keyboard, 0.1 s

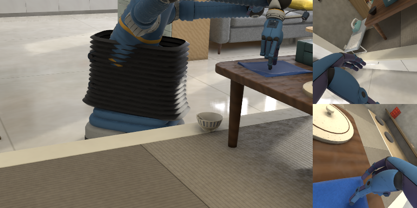R 412 378 1591, 2 100 5, -42 6 -91, 32, tips 16 8 144, 15 73 142, 6 35 79, -9 31 71. L 551 322 2448, 0 100 0, -94 0 33, 116, tips 15 27 139, 23 -111 142, 6 -111 142, -10 -112 137. Camera 749, 1 32 95, 100 -2 0

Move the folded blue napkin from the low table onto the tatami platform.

R> f2 x2
